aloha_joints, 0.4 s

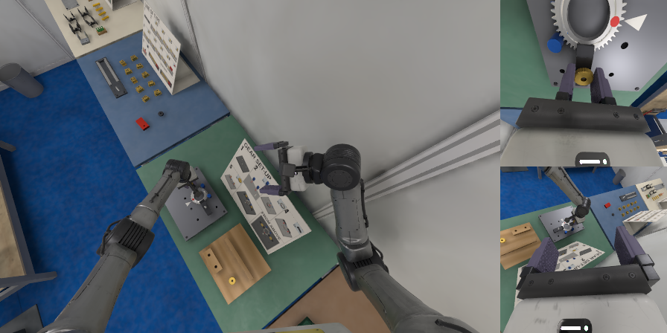R joints 11 11 -14 133 61 -88 115, 391 -53 515, 22 85 -47, 85 6 52, 94. L joints 31 15 -44 40 37 -61 42, 515 254 68, 0 0 -100, -43 90 0, 28. Torso joints 716. Base. Camera 216 -4 989, 36 -3 -93, -8 -100 0
[0.546, 0.263, -0.776, 0.706, 0.641, -1.064, 0.727, 0.30, 0.193, 0.196, -0.240, 2.323, 1.071, -1.543, 2.015, 1.00, 0.716, 0.000, 0.000, 0.000]

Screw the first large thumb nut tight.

[0.591, 0.299, -0.958, 0.707, 0.779, -1.020, -0.102, 0.00, 0.193, 0.197, -0.239, 2.323, 1.071, -1.544, 2.015, 1.00, 0.716, 0.000, 0.000, 0.000]
